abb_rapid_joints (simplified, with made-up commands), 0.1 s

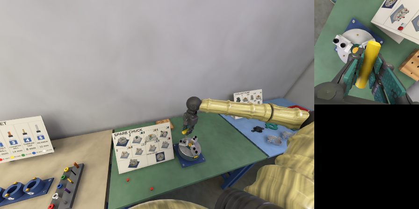R joints 128 85 46 129 89 84 -57, 515 -436 257, 0 1 -100, 98 17 0, 20. Torso joints 788. Base. Camera 131 -37 834, 76 -33 -57, -40 -92 0
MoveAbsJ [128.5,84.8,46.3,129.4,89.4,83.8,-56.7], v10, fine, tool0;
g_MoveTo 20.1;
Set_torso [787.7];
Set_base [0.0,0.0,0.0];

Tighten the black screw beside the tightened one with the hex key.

MoveAbsJ [128.9,85.0,45.9,129.3,89.9,83.8,-31.5], v20, fine, tool0;
g_MoveTo 0.0;
Set_base [-0.1,0.0,0.0];
